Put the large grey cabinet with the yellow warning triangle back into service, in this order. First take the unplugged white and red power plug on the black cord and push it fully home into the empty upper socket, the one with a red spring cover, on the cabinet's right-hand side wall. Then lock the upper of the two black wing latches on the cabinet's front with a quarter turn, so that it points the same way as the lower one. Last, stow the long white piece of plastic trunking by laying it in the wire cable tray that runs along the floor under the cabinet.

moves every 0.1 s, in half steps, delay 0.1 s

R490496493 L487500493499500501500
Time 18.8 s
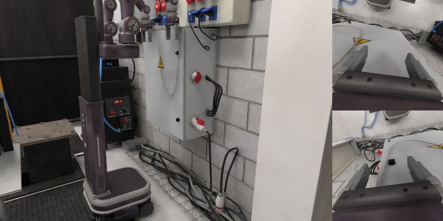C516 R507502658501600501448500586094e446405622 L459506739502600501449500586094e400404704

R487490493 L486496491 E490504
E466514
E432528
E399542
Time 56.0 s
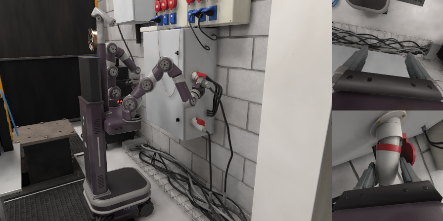C516 R559570652549458576483409461059e488534608 L435615734502600501448500586094e385512694

Re560512517 L492452500e559450551
Re550518519 L492468502e561464551
R488488508e546518521 L492464502e557468547
Re554514519 L494458502e563452553
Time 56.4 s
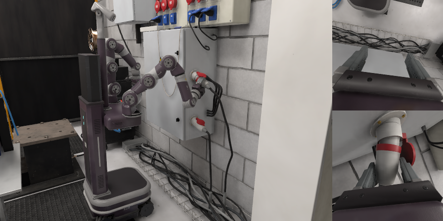C516 R559570652549458576482409461059e493531607 L435608733502600501449500586094e384505694

Re550518521 L492464502e563460553
L490470502e561468551
L490474502e559478549
Re534524522 L490478502e559482549
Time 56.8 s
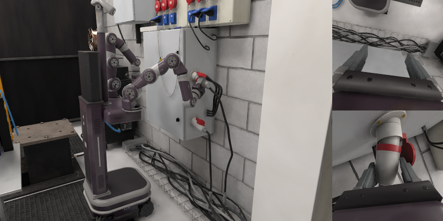C516 R559570652549458576482410461059e497529607 L436600733502600501448500586094e385497694

L490482502e559486549
L490486502e559492549
L490490500e559496549
hold
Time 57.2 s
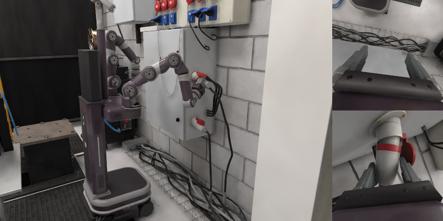C516 R559570652549458576482410461059e499529607 L436597734502600501448500586094e385494694

hold
hold
R486484508494498486500
R486480510492498484500
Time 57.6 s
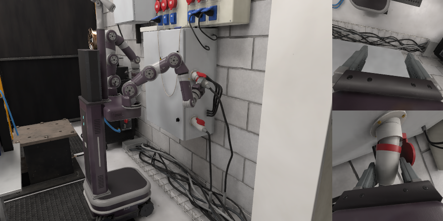C516 R559570652549458576483409461059e499528607 L436597733502600501449500586094e385494694

R484476512
R484474514
R482470516494498482500
R482468518494498482500
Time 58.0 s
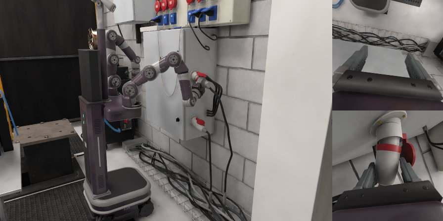C516 R559570652550460577482408464059e497527607 L436597733502600501449500586094e384494694

hold
hold
R486490504498502490500 L488504502
hold
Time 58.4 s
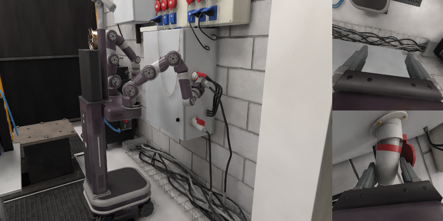C516 R558570652551461577482408465059e497526607 L436597733502600501448500586094e385494694

hold
R488488508
hold
R488490508
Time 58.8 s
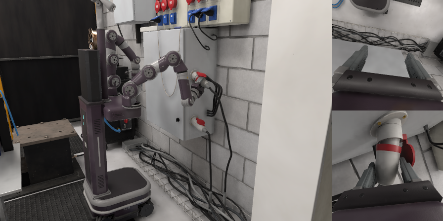C516 R558570652552461576483408464059e497526607 L436597733502600501449500586094e385494695

R488488506492498486500
R484480508486498482500
R482474510482498480500
R482474510484498478500
R482474510
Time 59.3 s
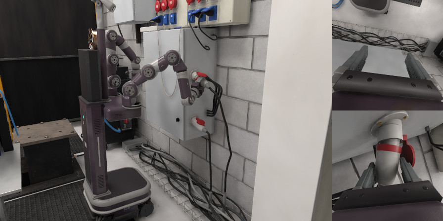C516 R558570652552465578482406470060e495524606 L436598733502600501449500586094e385494695

hold
hold
hold
hold
